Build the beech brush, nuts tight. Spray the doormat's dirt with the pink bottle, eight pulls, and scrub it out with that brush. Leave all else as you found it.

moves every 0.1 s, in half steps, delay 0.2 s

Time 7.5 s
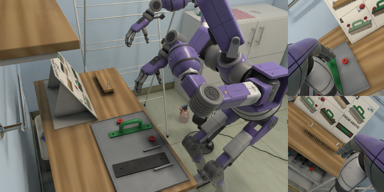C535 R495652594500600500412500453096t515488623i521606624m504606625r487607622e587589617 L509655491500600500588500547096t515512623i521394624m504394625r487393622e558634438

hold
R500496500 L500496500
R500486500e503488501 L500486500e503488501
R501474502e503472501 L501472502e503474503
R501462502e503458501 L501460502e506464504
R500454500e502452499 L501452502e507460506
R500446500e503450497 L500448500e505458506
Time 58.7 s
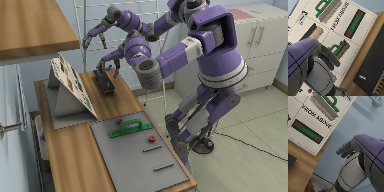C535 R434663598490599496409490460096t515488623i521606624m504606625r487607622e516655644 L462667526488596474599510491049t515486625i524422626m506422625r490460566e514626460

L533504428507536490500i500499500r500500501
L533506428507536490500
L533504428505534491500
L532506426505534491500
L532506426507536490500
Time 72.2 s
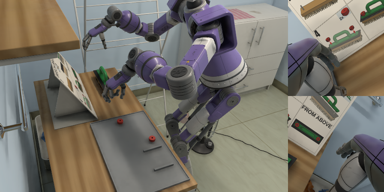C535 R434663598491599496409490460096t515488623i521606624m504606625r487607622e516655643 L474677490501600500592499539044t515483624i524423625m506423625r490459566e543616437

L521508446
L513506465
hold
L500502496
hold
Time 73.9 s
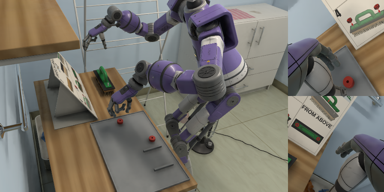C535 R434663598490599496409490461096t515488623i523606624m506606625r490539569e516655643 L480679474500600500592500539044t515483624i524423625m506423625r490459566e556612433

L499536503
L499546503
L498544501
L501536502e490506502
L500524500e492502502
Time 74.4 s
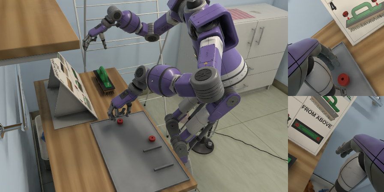C535 R434664598491599496409490461096t515488623i523606624m506606625r490540566e516655643 L480688475500600500592500539044t515483624i524423625m506423625r490459566e555616434

L499514498
L500510500
L500506500
hold
hold
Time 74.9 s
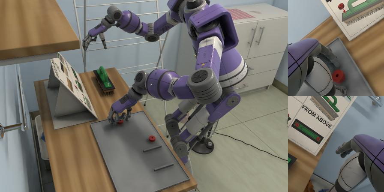C535 R434663598491599496409490460096t515488623i523606624m506606625r490540566e515655643 L480692475500600500592500539044t515483624i524423625m506423625r490459566e553616434

Lt500497500i500502500m500503500
Lt500492500i500508500m500508500
Lt500488500i500512500m500512500
Lt500489500i500512500m500512500
Lt500490500i500510500m500511500
Lt500497500i500505500m500505500
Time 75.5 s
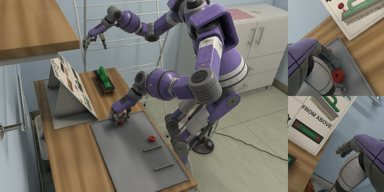C535 R434663598490599496409490461096t515488623i523606624m506606625r490540566e516655643 L480692475500600500592500539026t515474624i524432625m506432625r490459566e553617434

Lt500498499i499501499m500501499
Lt501491497i499503498m500503497r500500498
Lt502486496i499505498m500505497r500500497
hold
Lt501486496i499507498m500507498r500500497
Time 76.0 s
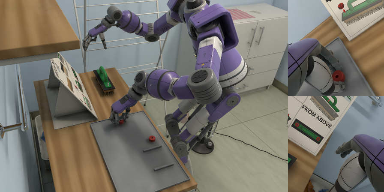C535 R434664598491599496409490461096t515488623i523606624m506606625r490540566e516655643 L480692475500600500592500539020t515472624i524436625m506436625r490459566e553617434

L500494500r500500497
L500488500
L500482500r500500497
L501478502
L500478500
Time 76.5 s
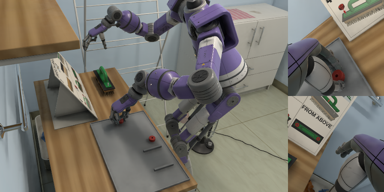C535 R434663598491599496409490461096t515488623i523606624m506606625r490540566e516655643 L480691475500600500592500539019t515470624i524436625m506436625r490459561e554616434

L499484498r500499497
L500492500
hold
Lr500499499
L500500500
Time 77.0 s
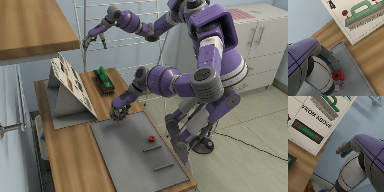C535 R434663598491599496409490461096t515488623i523606624m506606625r490540566e516655643 L480686475500600500592500539019t515470624i524436625m506436625r490458557e555615434

L500492500
L500456500
L498418501500502500500
L497396508
L494402520500504500500
L483430550500512500500
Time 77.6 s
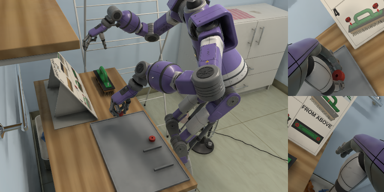C535 R434663598491599496409490460096t515488623i523606624m506606625r490540566e515655643 L480678475500600500592500539019t515470624i524436625m506436625r490458556e556612433

L471460580500518500500e431502517
L463482596500522500500e410510529
L463494596500522500500e410514535
L465498600500522500500e409518542
L467498599500522500500e414516547
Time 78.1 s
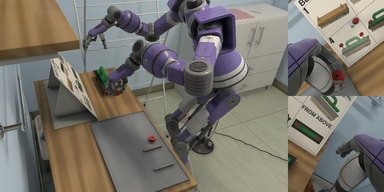C535 R434663598490599496409490461096t515488623i523606624m506606625r490540566e516655643 L475662489500600500596500528019t515470624i524436625m506436625r490458556e545610436

L465498600501522502500e420514550
L463496601501522502500e421512559
L464496598501522502500e428508560
L465498600500522500500e431508565
L464500603500522500500e434506571
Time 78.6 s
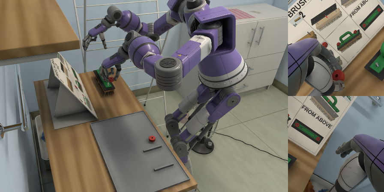C535 R434663598490599496409490461096t515488623i523606624m506606625r490540566e515655643 L465661516499600500600501508019t515470624i524436625m506436625r490458556e522614448

L464498598501522502500e443506568
L463498601501522502500e446504574
L462500599501522502500e453502575
L464504598501522502500e458502577
L462510599503522501500e464504579
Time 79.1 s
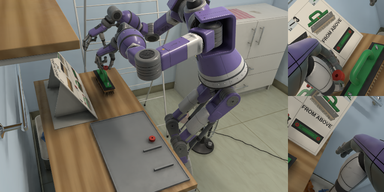C535 R434664598491599496409490461096t515488623i523606624m506606625r490540566e516655643 L456661542499600500599501488019t515470624i524436625m506436625r490458556e505615467

L463518596503522501500e468508579
L464528589501522502500
L473550561501516502500
L485564529
L495554509501502502500
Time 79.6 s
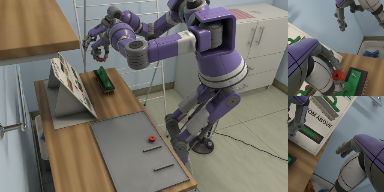C535 R434664598491599496409490461096t515488623i523606624m506606625r490540566e515655643 L446664567499600500595501469019t515470624i524436625m506436625r490458556e496617488

L500534504
L499516503
hold
L499500498
hold
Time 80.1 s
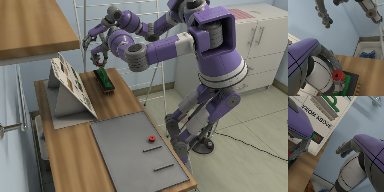C535 R434663598490599496409490461096t515488623i523606624m506606625r490540566e515655643 L444675572499600500594501465019t515470624i524436625m506436625r490458556e496623493

hold
hold
L497502497
L493504494
hold
L497502499
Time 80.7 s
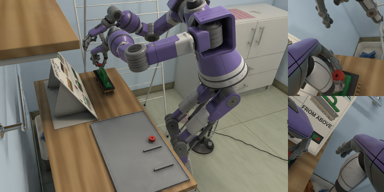C535 R434663598491599496409490461096t515488623i523606624m506606625r490540566e515655643 L444675572499600501594502465019t515470624i524436625m506436625r490458556e497623492

L500504500
L500506500
L500508500
L500508500
L501508502
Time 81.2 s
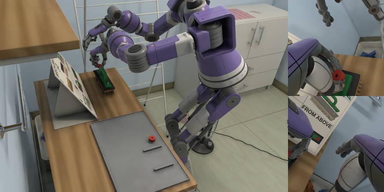C535 R434663598491599496409490461096t515488623i523606624m506606625r490540566e515655643 L443677571499600501594501465019t515470624i524436625m506436625r490458556e497624492

L501506502
Lt502487497m500508497r500499500
hold
hold
L500506500
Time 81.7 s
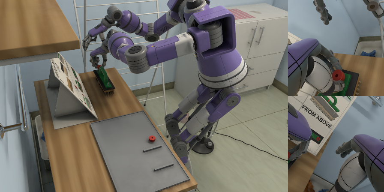C535 R434663598491599496409490461096t515488623i523606624m506606625r490540566e515655643 L443678571499600501594501465019t515471624i524436625m506437625r490457556e497624493

L500510500t500490497i499505499m500505498
L500508500t500497499i500502499m500502499
Lt500501500i500499500m500499500
Lt500501500m500499500
Lt500502500i500498500m500498500
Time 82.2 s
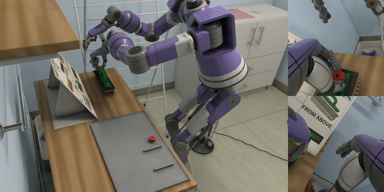C535 R434663598491599496409490461096t515488623i523606624m506606625r490540566e515655643 L443680571499600501594501465019t516471624i524436625m506436625r490457556e497625493

Lt500502500i500497500m500498500
Lt500505500i500494500m500493500r500501501
Lt500507500i500492500m500491500r500501505
Lm500493500r500503507
Li499497500r500502507
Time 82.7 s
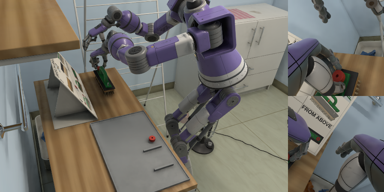C535 R434663598491599496409490461096t515488623i523606624m506606625r490540566e515655643 L443680571499600501594501465027t515475624i524432625m506433626r490457556e497625493

Li499499500r500501505
Lr500500503
L501494497t500502500i500498500m500498500
L504458494t500503500i500497500m500497500e496472486
L511424482e494454474
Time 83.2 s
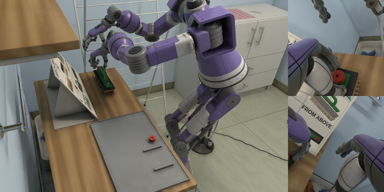C535 R434663598491599496409490461096t515488623i523606624m506606625r490540566e515655643 L443679571499600501594501465039t515480624i523426625m506426626r490460565e497625493

L529434453500498500500e507464444
L548468423499496498500e524484418
L556496406501494497500e538498405
L557506403501494497500e548502403
L557514403499494498500e555504409
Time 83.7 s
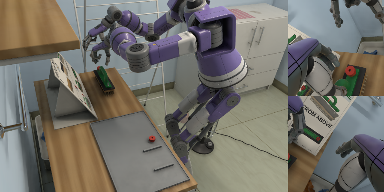C535 R434663598491599496409490460096t515488623i523606624m506606625r490540566e516655643 L450667559498600501594502467045t515483624i524423625m507423626r490460566e501618476

L557512403e561500412
L557512401499494498500e570498413
L557514405e575496419
L556514406499494498500e582492425
L557514405499494498500e590488427
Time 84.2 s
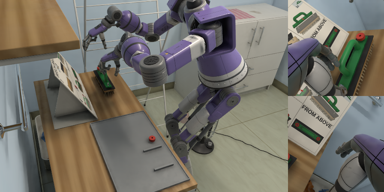C535 R434664598491599496409490460096t515488623i523606624m506606625r490540566e516655644 L463669537498600501596502472045t515483624i524423625m507423626r490460566e514619457

L557512405499494498500
L557512405499496498500
L555510404499496498500
L557512403499494498500
L556510406499494498500
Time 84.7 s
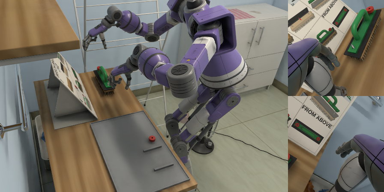C535 R434663598491599496409490460096t515488623i523606624m506606625r490540566e516655643 L478672512499600501597501476045t515483624i524423625m507423626r490460566e538615439

L557510403499494498500
L556510406500494500500
L555512404500494500500
L555512404
L556512401499496498500e599460514
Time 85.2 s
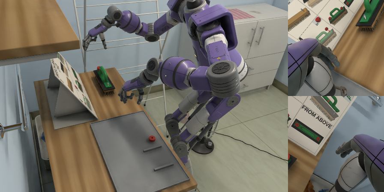C535 R434663598491599496409490460096t515488623i523606624m506606625r490540566e516655643 L495675484499600500598501482045t515483624i524423625m507423626r490460566e575604431

L557510403499494498500e586458520
L555510409500494500500e572458522
L552512412499494498500
L545508422
L530504446500496500500
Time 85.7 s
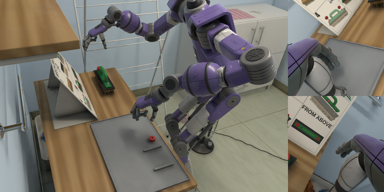C535 R434664598491599496409490460096t515488623i523606624m506606625r490540566e516655643 L509678459499600500599501486045t515483624i524423625m507423626r490460566e596592436

L518502467
L507502486
hold
hold
hold
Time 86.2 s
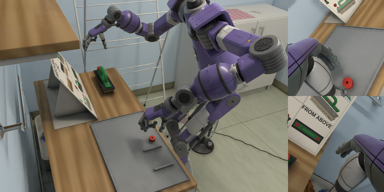C535 R434663598491599496409490461096t515488623i523606624m506606625r490540566e516655643 L515679449499600500599501488045t515483624i524423625m507423626r490460566e599587438

L501520502
L501540502
L500548500
L502546499
L500536500
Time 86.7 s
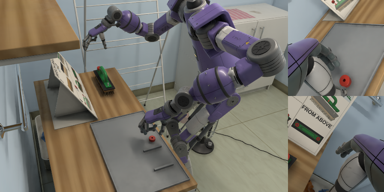C535 R434663598491599496409490461096t515488623i523606624m506606625r490540566e516655643 L515684449500600500599500488045t515483624i524423625m507423626r490460566e597590437

L501524502
L500514500
L500510500
L500506500
hold
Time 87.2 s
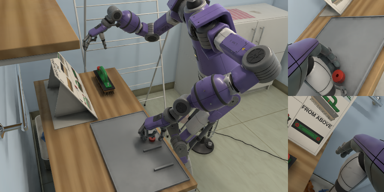C535 R434663598491599496409490461096t515488623i523606624m506606625r490540566e516655643 L515692449500600500599500488045t515483624i524423625m507423626r490460566e595595435

hold
Lt500496500i500502500m500503500
Lt500491500i500508500m500509500
Lt500488500i500511500m500513500
Lt500489500i500511500m500513500
Lt500490500i500511500m500506499
Lt500499500i500504500m500503499
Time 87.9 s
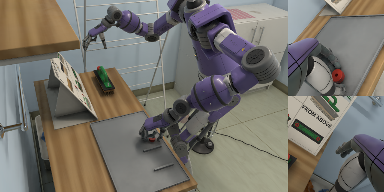C535 R434663598491599496409490461096t515488623i523606624m506606625r490540566e516655643 L515692449500600500599500488030t515476624i524430625m507431626r490460566e594595435

Lt500497499i500500499m500503499
Lt501492497i499502498m500506498r500500498
Lt501485495i499504498m499507497r500500497
Li499506499m499507497
Lm499508497r500500497
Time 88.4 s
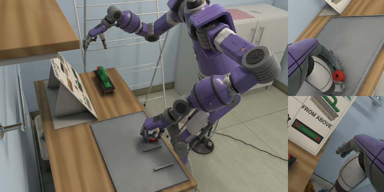C535 R434663598491599496409490461096t515488623i523606624m506606625r490540566e516655643 L515692449500600500599500488021t515472625i524435625m507436626r490459565e594595435

L500494500i499507498r500500497
L500488500i499507498
L500482500r500499497
L500480500
L500482500
